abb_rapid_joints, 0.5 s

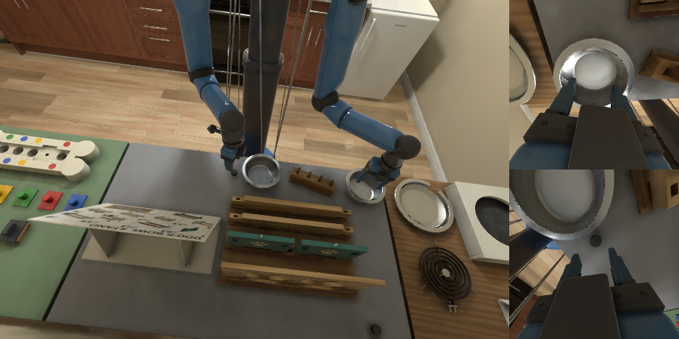R joints -31 -9 116 0 -107 -43, 334 -65 81, 0 0 -100, 96 -28 0, 52. L joints 44 2 105 0 -106 -58, 342 466 78, 0 0 -100, -24 -97 0, 64. Torso joints 796. Base. Camera 811 9 833, -52 1 -86, -10 99 8
T_ROB_R: MoveAbsJ [-30.7,-9.0,116.1,0.0,-106.8,-42.8], vmax, fine, tool0;
T_ROB_R: g_MoveTo 51.8;
T_ROB_L: MoveAbsJ [43.8,1.6,104.6,0.2,-106.3,-57.7], vmax, fine, tool0;
T_ROB_L: g_MoveTo 64.5;
Set_torso [795.7];
Set_base [0.0,0.0,0.0];

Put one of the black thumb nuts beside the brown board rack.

T_ROB_R: MoveAbsJ [-31.1,-7.8,110.2,0.0,-102.4,-51.1], vmax, fine, tool0;
Set_base [0.1,-0.1,0.0];
